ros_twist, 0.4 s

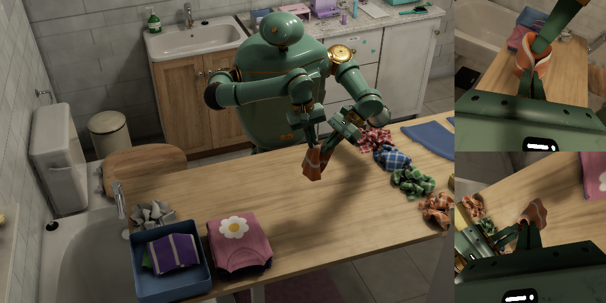R 590 -81 323, 22 16 -96, -10 -98 -18, 2. L 586 -36 282, 14 -79 -60, -98 -18 0, 5. Base. Camera 1690 -587 1243, -77 16 -62, 26 96 -7

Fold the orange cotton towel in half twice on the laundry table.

right_twist: {linear: {x: 0.000, y: 0.000, z: 0.000}, angular: {x: 0.00, y: 0.00, z: 0.00}}
right_gripper: {position: 0.004}
left_twist: {linear: {x: 0.005, y: 0.031, z: 0.009}, angular: {x: 0.16, y: 0.02, z: -0.08}}
left_gripper: {position: 0.006}
cmd_vel: {linear: {x: 0.000, y: 0.000}, angular: {z: 0.000}}
